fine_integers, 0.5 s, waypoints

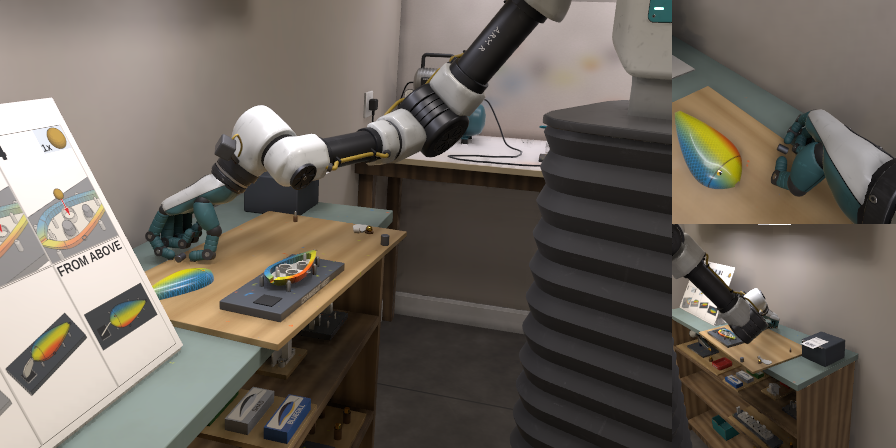R 464 -524 4, 22 13 -97, 51 -86 0, 11, tips 17 28 106, 18 65 108, 6 43 75, -10 40 66, -22 39 60. Base. Camera 1009 276 352, -71 -65 -28, -68 73 3
46437,-52431,444,-29405,-8049,-3823,1116,1744,2815,10601,1783,6547,10770,635,4316,7467,-969,4008,6619,-2157,3940,5978,0,0,0

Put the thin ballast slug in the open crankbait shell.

46435,-52412,198,-29373,-7983,-3914,467,1740,3237,10674,1745,6043,10842,628,4322,7427,-955,4002,6571,-2147,3948,5898,10,-30,-5
